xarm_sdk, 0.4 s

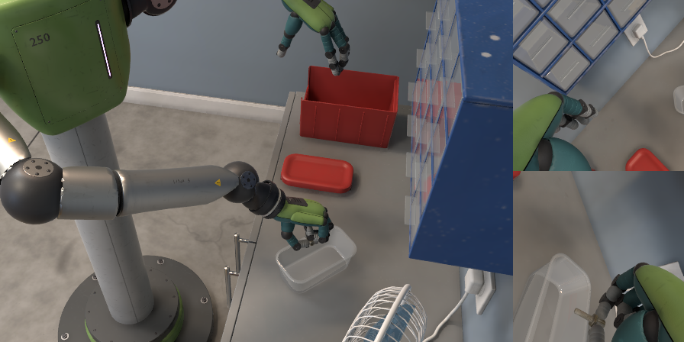R 602 182 919, 40 -3 -92, 39 91 15, 0, tips 18 35 107, 19 56 107, 6 45 64, -10 42 58, -22 41 52. L 410 340 1182, 0 0 -100, -94 -35 0, 96, tips 15 12 123, 21 -106 124, 4 -106 125, -13 -107 122, -28 -104 102. Camera 998 -317 1781, -52 46 -72, 67 75 0
right.set_servo_cartesian([601.9, 182.3, 919.0, 171.0, 21.9, 153.2])
right.set_gripper_position(2)
right.move_thumb(17.6, 35.1, 106.9)
right.move_index(19.1, 55.9, 107.4)
right.move_middle(6.2, 44.8, 64.4)
right.move_ring(-10.5, 42.3, 57.7)
right.move_little(-21.7, 40.9, 52.4)
left.set_servo_cartesian([410.3, 340.1, 1182.4, -180.0, 0.0, -69.3])
left.set_gripper_position(850)
left.move_thumb(15.0, 11.9, 123.1)
left.move_index(21.1, -105.6, 124.2)
left.move_middle(3.9, -106.2, 125.3)
left.move_ring(-12.6, -106.9, 121.5)
left.move_little(-28.1, -104.4, 102.2)

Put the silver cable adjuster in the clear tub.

right.set_servo_cartesian([602.7, 192.3, 913.0, 172.6, 23.4, 162.8])
right.set_gripper_position(4)
right.move_thumb(17.6, 38.9, 104.8)
right.move_index(19.7, 52.3, 105.3)
right.move_middle(6.3, 44.8, 64.3)
right.move_ring(-10.7, 42.6, 57.6)
right.move_little(-21.3, 40.9, 52.4)
left.set_servo_cartesian([410.4, 340.0, 1182.5, -180.0, 0.0, -69.3])
